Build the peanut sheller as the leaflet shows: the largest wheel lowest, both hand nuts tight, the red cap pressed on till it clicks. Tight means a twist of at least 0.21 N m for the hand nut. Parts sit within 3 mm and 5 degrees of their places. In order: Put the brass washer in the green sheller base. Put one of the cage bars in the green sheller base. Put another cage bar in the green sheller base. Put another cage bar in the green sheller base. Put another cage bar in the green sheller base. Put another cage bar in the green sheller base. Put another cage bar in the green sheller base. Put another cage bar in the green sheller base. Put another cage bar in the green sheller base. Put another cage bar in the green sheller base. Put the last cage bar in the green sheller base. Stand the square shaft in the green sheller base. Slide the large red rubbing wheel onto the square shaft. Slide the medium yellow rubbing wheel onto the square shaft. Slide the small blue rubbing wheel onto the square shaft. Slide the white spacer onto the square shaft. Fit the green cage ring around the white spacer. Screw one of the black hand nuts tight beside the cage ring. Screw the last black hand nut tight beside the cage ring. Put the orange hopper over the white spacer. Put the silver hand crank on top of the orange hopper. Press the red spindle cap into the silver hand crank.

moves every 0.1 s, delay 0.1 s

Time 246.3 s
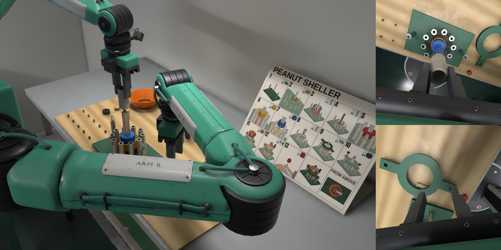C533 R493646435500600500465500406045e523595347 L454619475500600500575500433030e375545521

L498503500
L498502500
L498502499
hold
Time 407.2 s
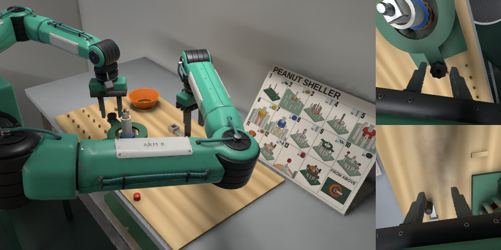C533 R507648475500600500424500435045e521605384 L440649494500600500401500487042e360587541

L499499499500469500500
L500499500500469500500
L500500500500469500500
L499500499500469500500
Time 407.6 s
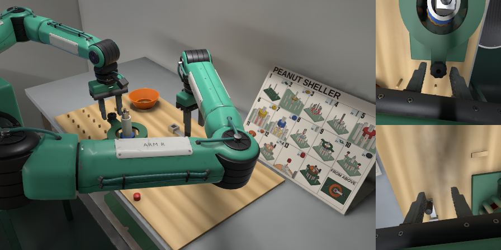C533 R507648475500600500424500435045e521605384 L440649494500600500418500443042e359587541

L499499499500469500500
L499499499500469500500
L499499500500469500500
L499499500500469499500
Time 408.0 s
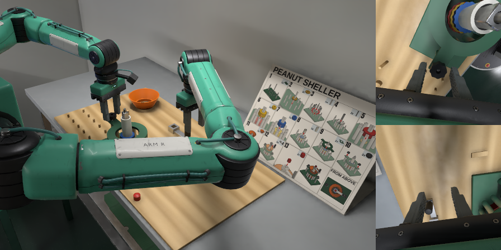C533 R507648475500600500424500435045e521605384 L439649494500600500452500412042e360588541

L499499500500469499500
L499499499500472500500
L499499499500483500500
hold
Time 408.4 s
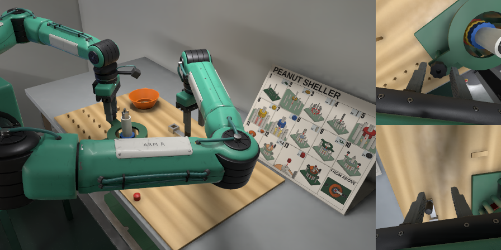C533 R507648475500600500424500435045e521605384 L439649494500600500492500400042e359588541

hold
hold
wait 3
L499499500500500500496
L499499499
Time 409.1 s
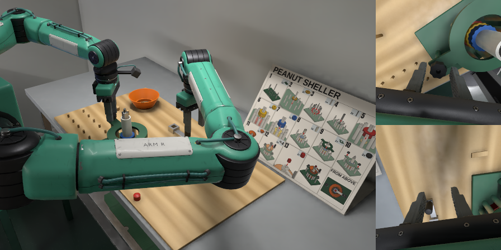C533 R507648475500600500424500435045e521605384 L439649494501600500494500400042e359589541

L499499499500500500496
hold
L499499500500500500496
hold
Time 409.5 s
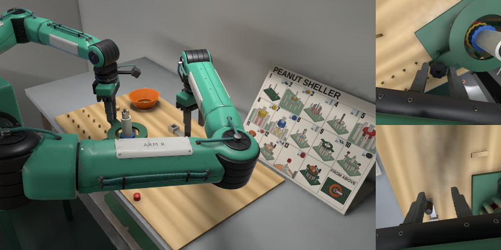C533 R507648475500600500424500435045e521605384 L439649494500600500494500400030e359589541

L499499500500500500496
hold
L499499499500500500496
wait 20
L499499500500504500500
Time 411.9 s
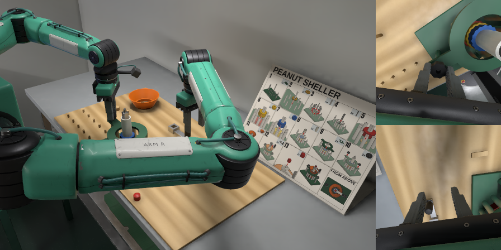C533 R507648475500600500424500435045e521605384 L439649494500600500494500400027e359589541

L499500500500518500500
L499500500500532500500
L499500500500539500500
L499500500501540500500
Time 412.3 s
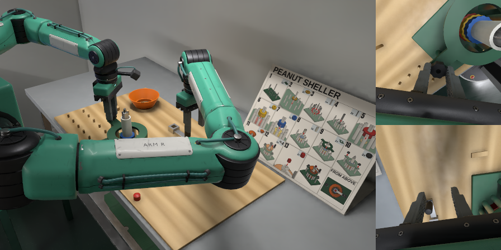C533 R507648475500600500424500435045e521605384 L439649494500600500476500403027e359589541

L499499500501540500500
L499499500500540500500
L499499500500540500500
L499499499500540499500
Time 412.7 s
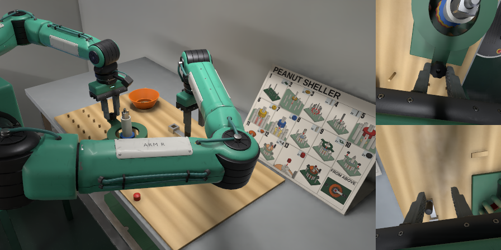C533 R507648475500600500424500435045e521605384 L439649494500600500421500439027e359591541

L499499499500540499500
L499499499500540500500
L499499499500540500500
L499499499500540500500
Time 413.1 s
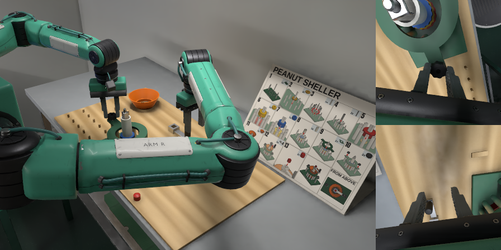C533 R507648475500600500424500435045e521605384 L440649494500600500400500494027e359592541

L499499499500540500500
L499499499500540499500
L499499499500541499500
L499499499500541500500
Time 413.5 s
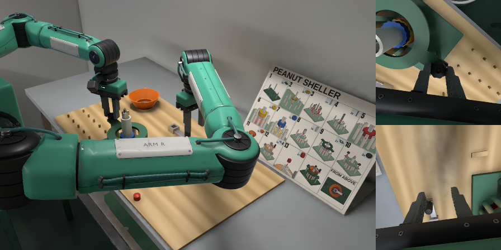C533 R507648475500600500424500435045e521605384 L440649494500600499414501551027e359593541

L499499499500540500500
L499499499500540500500
L499499499500540500500
L499499500500540500500
